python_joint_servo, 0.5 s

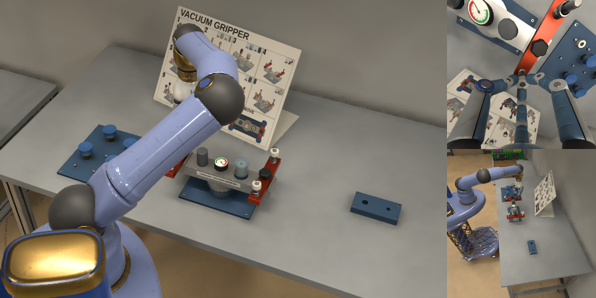R joints -101 -58 -103 98 -58 75 -47, 470 -247 163, 0 0 -100, 53 85 0, 16, tips 0 -14 146, 15 8 146, -14 9 146. Torso joints 569. Base. Camera -682 -165 1145, 72 -10 -68, -13 -99 1
arm.servo_j([-1.771, -1.005, -1.806, 1.703, -1.019, 1.301, -0.828])
arm.gripper.move(0.016)
arm.move_thumb(0.000, -0.014, 0.146)
arm.move_index(0.015, 0.008, 0.146)
arm.move_middle(-0.014, 0.009, 0.146)
torso.move(0.569)
base.move(0.000, 0.000, 0.000)

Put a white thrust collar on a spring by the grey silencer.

arm.servo_j([-1.775, -1.015, -1.817, 1.710, -1.030, 1.288, -0.822])
arm.gripper.move(0.001)
arm.move_thumb(0.000, -0.007, 0.142)
arm.move_index(0.004, 0.003, 0.141)
arm.move_middle(-0.003, 0.002, 0.140)
